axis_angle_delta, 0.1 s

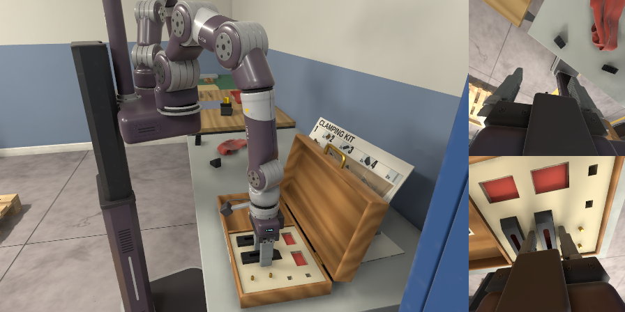R 147 -522 46, 0 0 -100, -27 -96 0, 47. L 243 411 254, 0 1 -100, 18 -98 -1, 94. Base. Camera -166 -1022 572, 39 83 -40, 90 -44 -1

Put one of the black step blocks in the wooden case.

right position: 0.0 0.0 0.0; gripper: 5.0
left position: 0.0 0.0 0.0; rotation: -0.88 0.48 0.02 0.1
base: 0.0 0.0 0.0
